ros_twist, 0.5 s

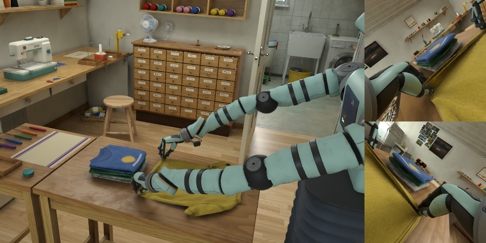R 713 -123 20, 29 26 -92, 90 25 36, 0, tips 8 32 105, 16 39 104, 2 44 106. L 712 132 19, 30 -26 -92, -90 23 -36, 0, tips 13 -30 105, 19 -41 105, 6 -40 107. Base. Camera 326 972 689, 25 -88 -40, -95 -30 5

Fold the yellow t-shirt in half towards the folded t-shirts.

right_twist: {linear: {x: 0.000, y: -0.002, z: 0.004}, angular: {x: 0.00, y: 0.00, z: 0.00}}
right_gripper: {position: 0.020}
right_thumb: {thumb_x: -0.003, thumb_y: -0.069, thumb_z: 0.014}
right_index: {index_x: 0.005, index_y: 0.064, index_z: 0.017}
right_middle: {middle_x: 0.000, middle_y: 0.047, middle_z: 0.009}
left_twist: {linear: {x: -0.002, y: 0.002, z: 0.008}, angular: {x: -0.01, y: 0.02, z: -0.02}}
left_gripper: {position: 0.022}
left_thumb: {thumb_x: -0.003, thumb_y: 0.063, thumb_z: 0.012}
left_index: {index_x: 0.005, index_y: -0.065, index_z: 0.013}
left_middle: {middle_x: 0.000, middle_y: -0.054, middle_z: 0.009}
cmd_vel: {linear: {x: 0.000, y: 0.000}, angular: {z: 0.000}}
